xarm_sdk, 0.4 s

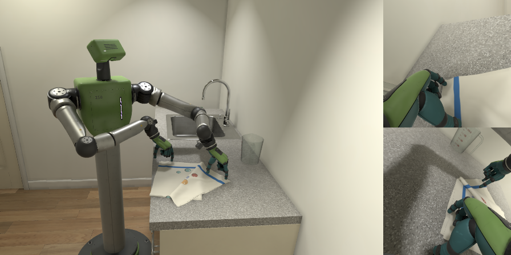R 319 226 24, -6 -6 -100, 63 77 -8, 54, tips 15 -1 124, 15 94 126, 6 44 74, -10 40 66, -22 39 60. L 601 384 27, -7 -4 -100, -81 -58 8, 55, tips 15 1 125, 15 -94 126, 6 -44 74, -10 -40 66, -22 -39 59. Camera 1493 -336 701, -79 50 -36, 52 86 4
right.set_servo_cartesian([319.3, 226.0, 23.6, -175.3, -0.3, 140.5])
right.set_gripper_position(482)
right.move_thumb(14.7, -0.7, 124.5)
right.move_index(15.1, 93.9, 125.5)
right.move_middle(6.2, 43.6, 74.1)
right.move_ring(-9.9, 40.2, 65.8)
right.move_little(-21.7, 39.2, 59.5)
left.set_servo_cartesian([601.1, 384.5, 27.1, 175.5, 0.6, -54.5])
left.set_gripper_position(485)
left.move_thumb(14.7, 1.1, 124.8)
left.move_index(15.0, -93.6, 125.7)
left.move_middle(6.5, -43.8, 74.1)
left.move_ring(-9.6, -39.9, 65.6)
left.move_little(-21.7, -39.4, 59.1)

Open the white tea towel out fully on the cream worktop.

right.set_servo_cartesian([320.8, 225.2, 14.6, -175.3, -0.3, 140.5])
right.set_gripper_position(483)
right.move_thumb(15.0, -1.5, 124.6)
right.move_index(15.1, 94.1, 125.5)
right.move_middle(6.3, 43.6, 74.0)
right.move_ring(-9.9, 40.2, 65.9)
right.move_little(-21.5, 39.2, 59.7)
left.set_servo_cartesian([601.1, 384.6, 17.3, 175.5, 0.6, -54.5])
left.move_thumb(14.7, 1.0, 124.8)
left.move_index(14.3, -93.1, 125.7)
left.move_middle(5.7, -43.8, 74.5)
left.move_ring(-9.7, -39.8, 65.6)
left.move_little(-21.5, -39.4, 59.2)
